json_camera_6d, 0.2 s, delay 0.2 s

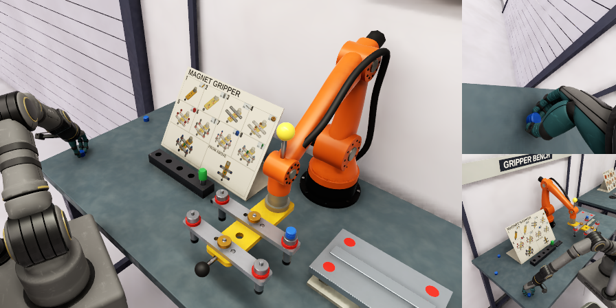R -528 -8 1286, -2 80 59, 7 -59 80, 17, tips 13 23 105, 18 54 105, 3 53 106. Base. Camera 782, 1 -80 -60
{"arm": {"position": [-0.528, -0.008, 1.286], "rotation": [-0.997, -0.060, 0.042, 0.069, -0.591, 0.804], "gripper": 0.017, "thumb": [0.013, 0.023, 0.105], "index": [0.018, 0.054, 0.105], "middle": [0.003, 0.053, 0.106]}, "base": [0.000, 0.000, 0.000]}

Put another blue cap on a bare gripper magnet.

{"arm": {"position": [-0.528, -0.008, 1.286], "rotation": [-0.997, -0.060, 0.042, 0.069, -0.591, 0.804], "gripper": 0.002, "thumb": [0.013, 0.031, 0.103], "index": [0.018, 0.051, 0.104], "middle": [0.003, 0.049, 0.104]}, "base": [0.000, 0.000, 0.000]}
